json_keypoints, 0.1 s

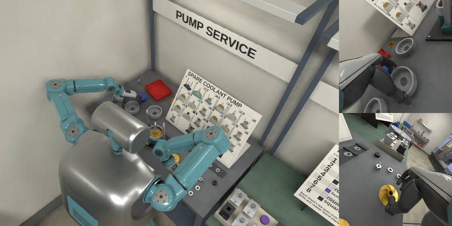R 313 -185 25, 14 -4 -99, -27 -96 0, 25, tips 17 19 107, 17 74 107, 6 43 74. L 529 335 43, 0 0 -100, -86 50 0, 94, tips 15 8 124, 24 -99 125, 6 -103 125. Base. Camera -222 -476 1240, 53 37 -76, 60 -80 3
{"right": {"points": [296.2, -180.7, 143.7, 318.6, -163.6, 25.0, 306.6, -206.6, 24.9], "thumb": [16.5, 19.1, 106.5], "index": [16.5, 74.4, 107.4], "middle": [6.4, 43.3, 74.1]}, "left": {"points": [528.8, 335.3, 162.6, 479.7, 364.2, 42.5, 578.4, 306.5, 42.6], "thumb": [15.4, 8.4, 123.9], "index": [23.9, -99.0, 125.3], "middle": [6.0, -102.9, 125.4]}, "base": [0.0, 0.0, 0.000]}

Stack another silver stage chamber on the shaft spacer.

{"right": {"points": [296.3, -180.7, 143.7, 318.6, -163.5, 25.0, 306.7, -206.6, 24.9], "thumb": [16.2, 18.9, 106.7], "index": [16.6, 74.5, 107.2], "middle": [6.4, 43.2, 73.5]}, "left": {"points": [529.7, 335.3, 148.6, 485.0, 361.6, 28.5, 575.0, 309.0, 28.7], "thumb": [15.4, 1.4, 124.9], "index": [23.9, -94.0, 125.3], "middle": [6.0, -97.9, 125.5]}}
